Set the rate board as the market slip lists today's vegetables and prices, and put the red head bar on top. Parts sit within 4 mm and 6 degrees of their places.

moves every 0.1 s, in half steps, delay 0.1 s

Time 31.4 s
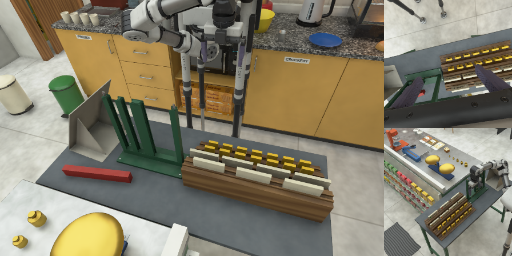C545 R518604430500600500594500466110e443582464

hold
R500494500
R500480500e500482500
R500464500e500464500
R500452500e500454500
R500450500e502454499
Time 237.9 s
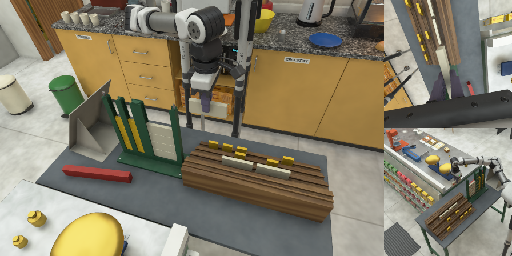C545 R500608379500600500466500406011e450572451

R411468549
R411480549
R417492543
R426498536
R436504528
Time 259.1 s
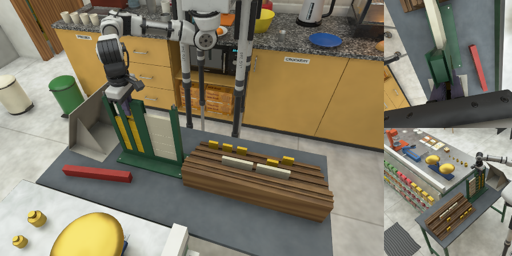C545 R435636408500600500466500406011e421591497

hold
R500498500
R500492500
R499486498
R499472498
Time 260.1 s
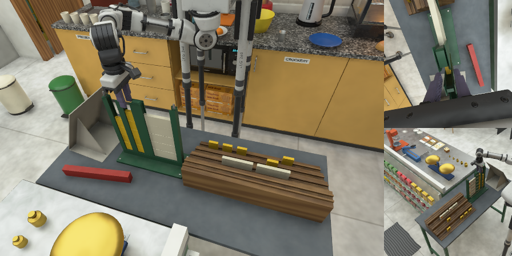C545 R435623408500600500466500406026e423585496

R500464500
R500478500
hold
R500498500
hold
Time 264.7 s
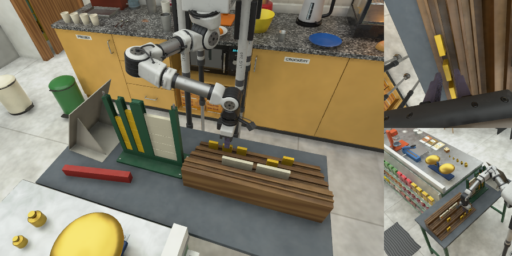C545 R524686408500600500466500406026e444606443

R500530500
R500528500
R500520500
R498514501
hold
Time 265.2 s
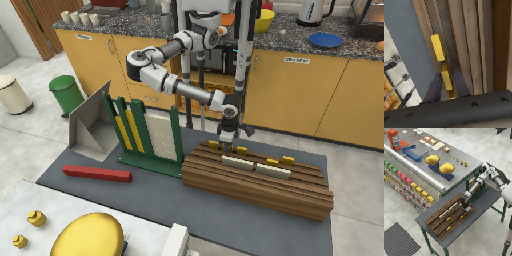C545 R525692408500600500466500406026e445610442

hold
R500500500500500500474
hold
hold
hold
hold
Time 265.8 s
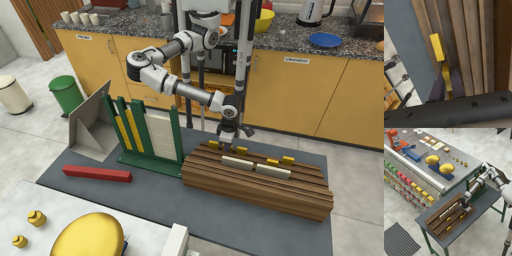C545 R524693408500600500466500406012e444610442

hold
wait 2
R499494498
R499486498
R499476498
R499468496
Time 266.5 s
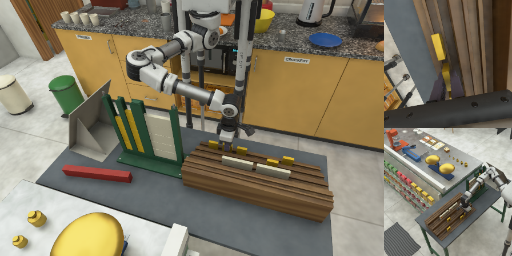C545 R524691408500600500466500406011e444610443

R500458500
R501446502e492480509
R498432501e493472511
R497420499
R499410498
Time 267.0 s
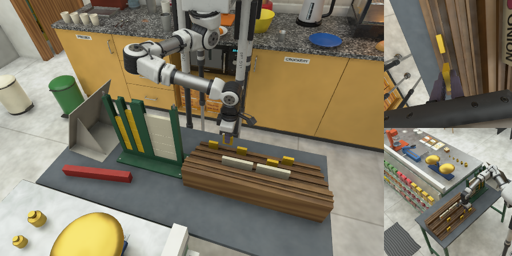C545 R524677408500600500466500406011e443604444

R502400499
R503392501
R503386501
R498386501
R496388499
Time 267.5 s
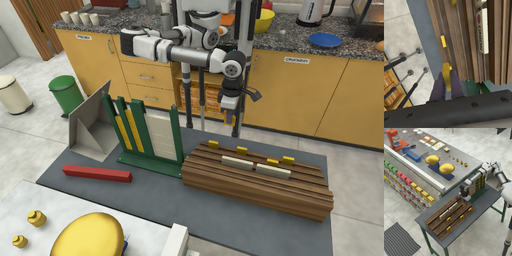C545 R524649408500600500466500406011e443590448

R496394499
R494402500
R487412500
R482422502
R473430503
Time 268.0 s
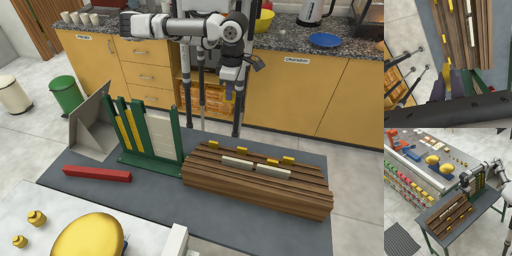C545 R522622408500600500466500406011e445578452

R465436503
R456446502
R448454501
R439462502
R434470503
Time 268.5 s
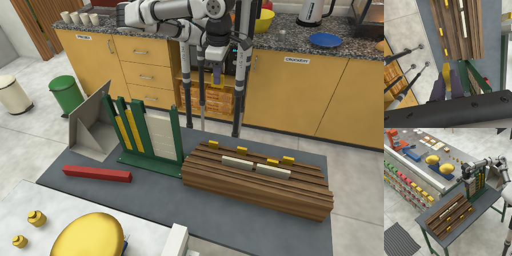C545 R511607409500600500466500406011e442574459

R425480502
R416488501
R404492503
R396496505e465512560
R390498506e471500569
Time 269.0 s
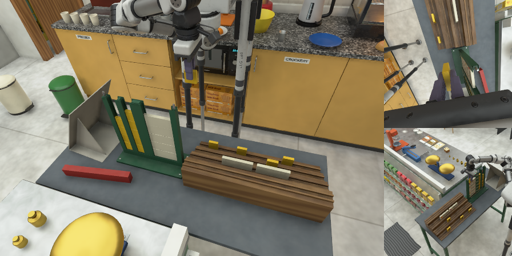C545 R489603409500600500466500406011e434577470

R387498504e475504563
R387500504e481500561
R387502504e486494560
R388500506e489500548
R391500507e487512536
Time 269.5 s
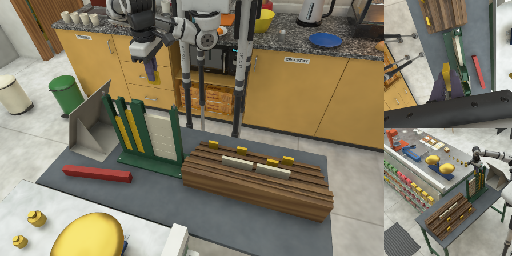C545 R459603411500600500466500406011e427578487

R397502507e493500536
R401502506e500486538
R411500507e500490525
R426500506
R440508503
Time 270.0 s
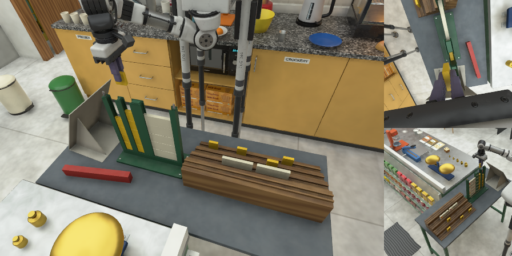C545 R433603413500600500466500406011e426577496

R452516501
R465524501
R475530500
R483536499
R491536499
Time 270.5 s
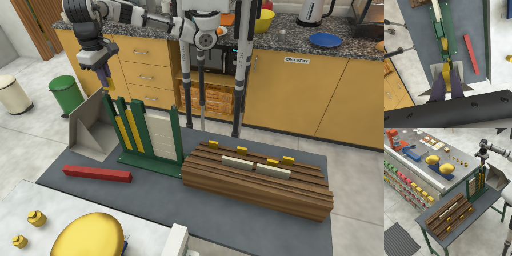C545 R423609413500600500466500406011e424581498

R496526499
R500516500
hold
R500502500
R500500500
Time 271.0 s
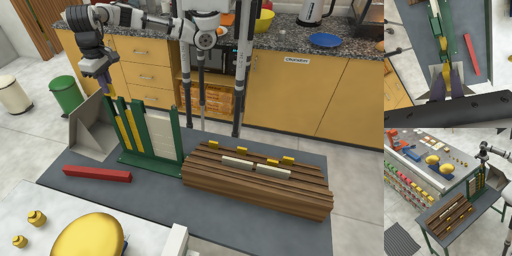C545 R422614413500600500466500406011e423584499

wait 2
R502504499
R504510499
R502512499
R500512500
R500510500
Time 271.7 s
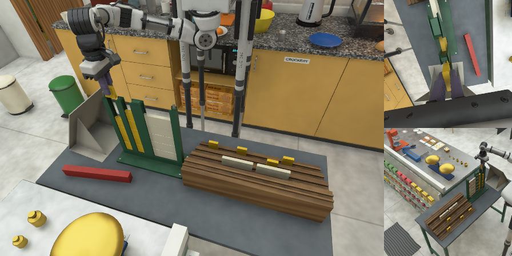C545 R422616413500600500466500406011e423585499

R500510500
R500512500
R500512500
R499514498
R499512498
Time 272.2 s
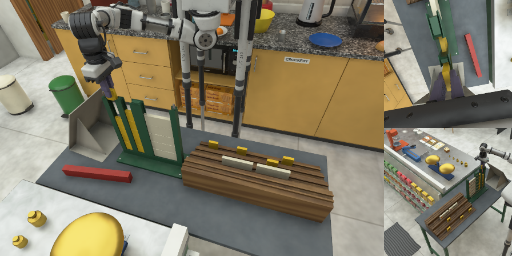C545 R422619413500600500466500406011e422586499

R499512498
R499512498e502496506
R499512498e502494506
R499512498e502492506
R499512498e501494504
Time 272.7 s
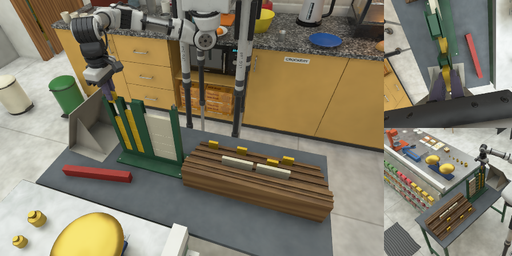C545 R422622413500600500466500406011e422586500

R499512498e501494504
R499512498e501496504
R499512498e501498502
R499512498
R499512498
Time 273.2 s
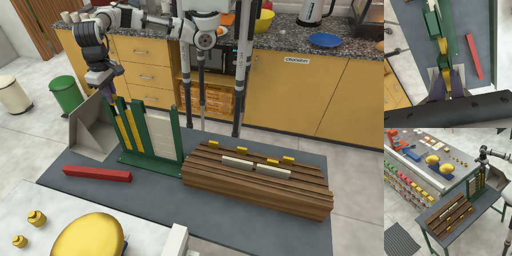C545 R422625413500600500466500406011e422585501

R499514498
R499514498
R499512498
R499512498
R499512498
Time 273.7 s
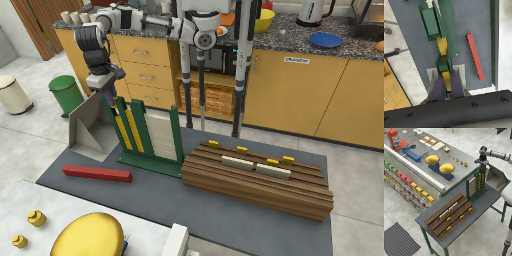C545 R422628413500600500466500406011e422586502

R499514498
R499514498
R499514498
R499514498
R500514500
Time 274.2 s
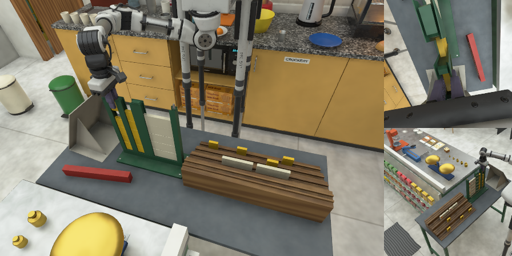C545 R422631413500600500466500406011e421588502

R502512499
R500510500
R500506500
hold
hold
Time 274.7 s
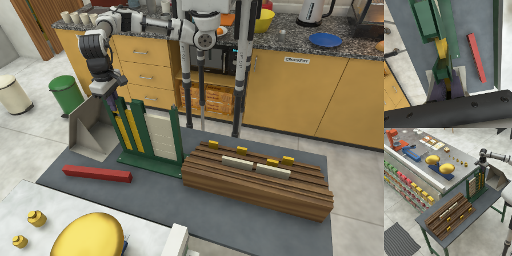C545 R423634413500600500466500406011e421589502

R500500500500500500515
hold
hold
hold
hold
R499496498
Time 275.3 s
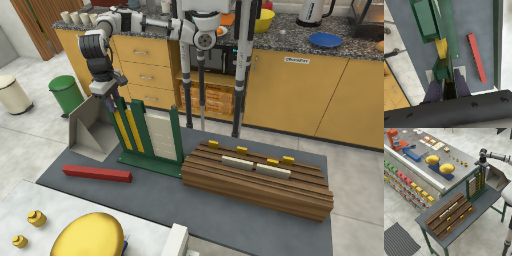C545 R423634413500600500466500406026e421589502

R499490498
R500478500
R500466500
R500454500
R502444499
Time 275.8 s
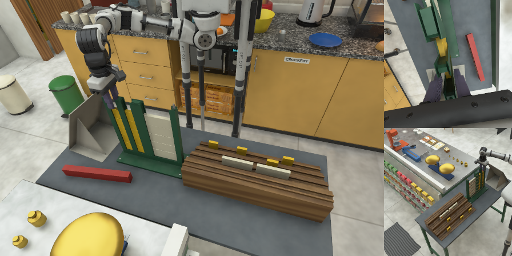C545 R422628413500600500466500406026e422587502

R501444502
R501452502
R498466501
R500478500
R500488500
